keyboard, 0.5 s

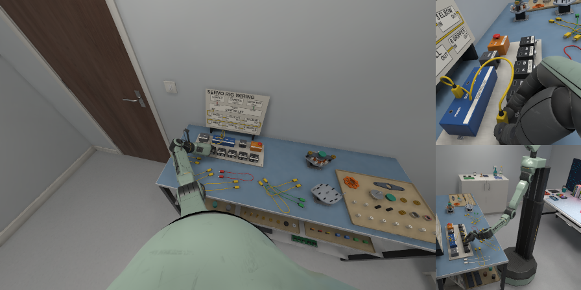R -63 784 658, 22 69 68, 94 3 -34, 1, tips 22 44 148, 21 72 150, 8 55 76, -14 52 67. Base. Head -8 50. Camera 854, 0 76 65, 100 0 0

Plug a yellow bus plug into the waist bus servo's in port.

> a1 f11 w1 k1 l1 x1 thumb 0 2 -1 index 0 -1 -1
